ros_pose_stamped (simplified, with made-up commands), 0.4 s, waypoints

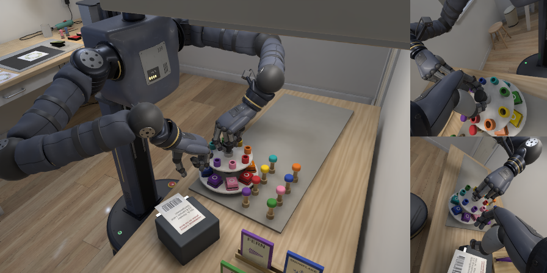R 443 -246 948, 0 0 -100, 38 93 0, 32, tips 15 23 124, 24 70 125, 7 71 125, -10 40 66, -21 39 59. L 460 -92 935, -2 -3 -100, 58 81 -3, 24, tips 15 -27 124, 24 -66 126, 6 -65 125, -10 -43 56, -22 -42 51. Base. Camera 839 -716 1479, -49 66 -58, 82 57 -4
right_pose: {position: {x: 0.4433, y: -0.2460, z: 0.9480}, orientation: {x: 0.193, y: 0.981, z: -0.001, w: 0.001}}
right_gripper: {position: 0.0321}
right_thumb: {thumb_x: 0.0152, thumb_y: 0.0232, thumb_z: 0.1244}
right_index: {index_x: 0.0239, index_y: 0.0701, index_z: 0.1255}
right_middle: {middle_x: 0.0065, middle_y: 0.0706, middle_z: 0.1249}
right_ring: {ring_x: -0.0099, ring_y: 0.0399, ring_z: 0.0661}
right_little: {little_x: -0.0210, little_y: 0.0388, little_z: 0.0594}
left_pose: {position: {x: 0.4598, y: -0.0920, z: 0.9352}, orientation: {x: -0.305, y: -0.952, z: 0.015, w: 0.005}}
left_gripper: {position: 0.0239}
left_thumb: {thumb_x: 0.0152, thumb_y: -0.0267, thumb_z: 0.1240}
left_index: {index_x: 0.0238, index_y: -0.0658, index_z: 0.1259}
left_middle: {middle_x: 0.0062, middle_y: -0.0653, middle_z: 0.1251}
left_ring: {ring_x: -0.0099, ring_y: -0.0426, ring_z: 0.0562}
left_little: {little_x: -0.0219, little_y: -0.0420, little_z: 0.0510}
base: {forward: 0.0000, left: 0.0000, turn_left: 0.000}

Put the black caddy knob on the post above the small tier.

right_pose: {position: {x: 0.4436, y: -0.2449, z: 0.9488}, orientation: {x: 0.193, y: 0.981, z: 0.003, w: -0.001}}
right_gripper: {position: 0.0330}
right_thumb: {thumb_x: 0.0152, thumb_y: 0.0228, thumb_z: 0.1246}
right_index: {index_x: 0.0239, index_y: 0.0702, index_z: 0.1255}
right_middle: {middle_x: 0.0066, middle_y: 0.0713, middle_z: 0.1256}
right_ring: {ring_x: -0.0100, ring_y: 0.0398, ring_z: 0.0661}
right_little: {little_x: -0.0208, little_y: 0.0387, little_z: 0.0593}
left_pose: {position: {x: 0.4601, y: -0.0900, z: 0.9340}, orientation: {x: -0.306, y: -0.952, z: 0.014, w: 0.004}}
left_gripper: {position: 0.0290}
left_thumb: {thumb_x: 0.0149, thumb_y: -0.0237, thumb_z: 0.1240}
left_index: {index_x: 0.0238, index_y: -0.0693, index_z: 0.1259}
left_middle: {middle_x: 0.0061, middle_y: -0.0687, middle_z: 0.1252}
left_ring: {ring_x: -0.0100, ring_y: -0.0418, ring_z: 0.0571}
left_little: {little_x: -0.0209, little_y: -0.0403, little_z: 0.0518}
base: {forward: 0.0000, left: 0.0000, turn_left: 0.001}
